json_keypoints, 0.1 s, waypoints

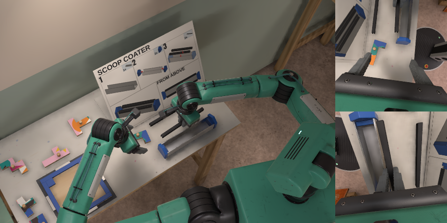R 463 179 76, 1 0 -100, 92 40 1, 11. L 401 368 144, 15 -47 -87, -95 -31 0, 90. Base. Camera -168 481 1498, 43 -16 -89, -23 -97 6
{"right": {"points": [462.2, 179.3, 195.7, 448.6, 172.9, 75.7, 477.4, 185.5, 75.8]}, "left": {"points": [382.9, 425.0, 248.1, 348.6, 351.6, 144.0, 452.9, 385.1, 143.6]}, "base": [0.0, 0.0, 0.000]}

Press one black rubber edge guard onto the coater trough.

{"right": {"points": [451.8, 174.6, 192.2, 442.2, 170.7, 72.2, 460.8, 178.2, 72.1]}, "left": {"points": [383.7, 424.5, 247.6, 349.0, 351.6, 143.3, 453.6, 384.2, 143.3]}, "base": [-0.3, 0.9, 0.000]}
